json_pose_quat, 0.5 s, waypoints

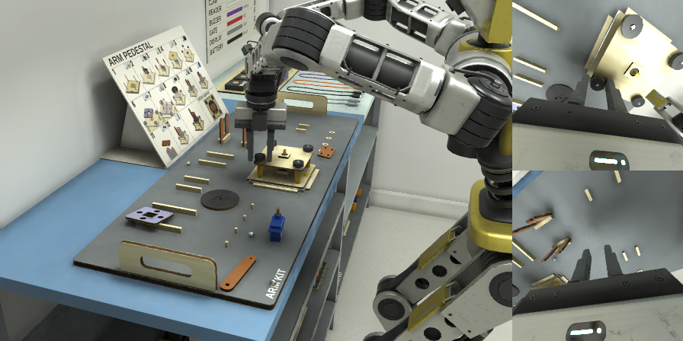R 553 -218 103, 0 0 -100, -23 -97 0, 25. L 473 63 79, 0 0 -100, -96 -28 0, 31. Base. Camera 97 1110 588, 31 -84 -44, -94 -35 1
{"right": {"position": [0.553, -0.218, 0.103], "rotation": [0.002, 0.993, -0.114, -0.001], "gripper": 0.025}, "left": {"position": [0.473, 0.063, 0.079], "rotation": [0.001, -0.800, 0.600, -0.001], "gripper": 0.031}, "base": [0.000, 0.000, 0.000]}

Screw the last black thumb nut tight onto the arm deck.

{"left": {"position": [0.473, 0.063, 0.078], "rotation": [0.001, -0.736, 0.677, -0.001], "gripper": 0.017}}
